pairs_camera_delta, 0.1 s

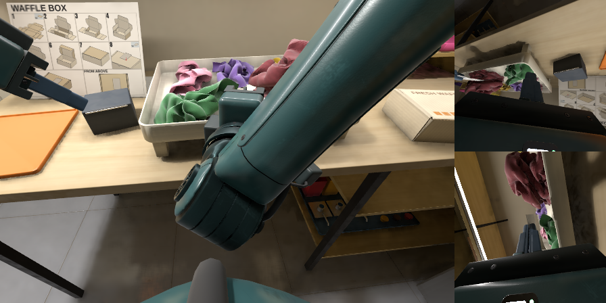R 39 -78 335, 22 -58 78, 0 80 60, 0. L -233 -77 307, 29 23 93, -88 -32 35, 0. Base. Head -4 42. Camera 342, 0 -74 -67

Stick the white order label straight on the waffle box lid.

R: position x=+0 y=+0 z=+0 grip=-1 | L: position x=+0 y=+0 z=+0 | base forward=+0 left=-32 turn_left=+0.0
